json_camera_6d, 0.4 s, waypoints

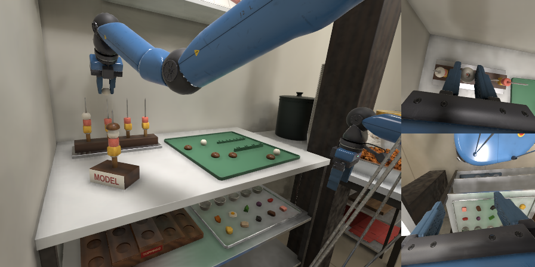R 476 166 704, -11 94 31, -78 11 -61, 94. L -344 -161 738, -34 64 69, 86 -8 50, 28. Camera 1129, 6 -96 -26
{"right": {"position": [0.476, 0.166, 0.704], "rotation": [0.613, 0.309, -0.728, -0.783, 0.113, -0.612], "gripper": 0.094}, "left": {"position": [-0.344, -0.161, 0.738], "rotation": [-0.378, -0.764, 0.523, 0.860, -0.081, 0.504], "gripper": 0.028}}

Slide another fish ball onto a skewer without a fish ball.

{"right": {"position": [0.476, 0.166, 0.704], "rotation": [0.613, 0.309, -0.728, -0.783, 0.113, -0.612], "gripper": 0.094}, "left": {"position": [-0.343, -0.150, 0.741], "rotation": [-0.378, -0.764, 0.523, 0.860, -0.081, 0.504], "gripper": 0.023}}
